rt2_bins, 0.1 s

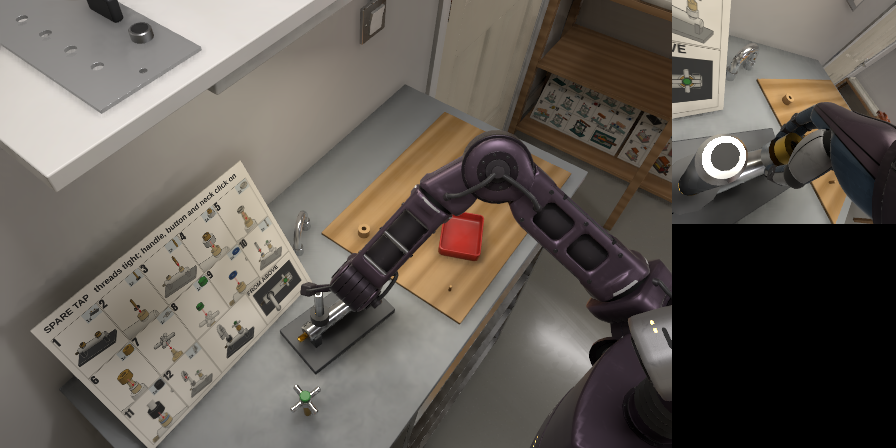R 500 -56 85, 0 0 -100, 49 -87 0, 30, tips 13 18 104, 19 61 105, 5 60 104, -8 34 55, -18 33 49. Base. Camera 193 365 965, 39 -47 -79, -78 -63 -1

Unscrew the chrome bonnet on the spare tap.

0 128 128 128 128 128 170 210 128 129 128 128 126 128 128 127 128 128 128 127 128 128 128 128 128 128
